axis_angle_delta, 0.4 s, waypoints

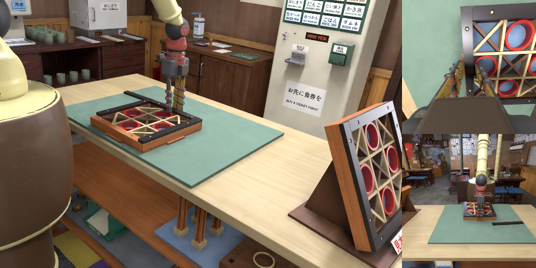R 604 -73 67, 0 -1 -100, -100 0 0, 33. Base. Camera -249 -889 507, 71 56 -42, 65 -76 8

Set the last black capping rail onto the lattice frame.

position: 0.2 1.0 1.8
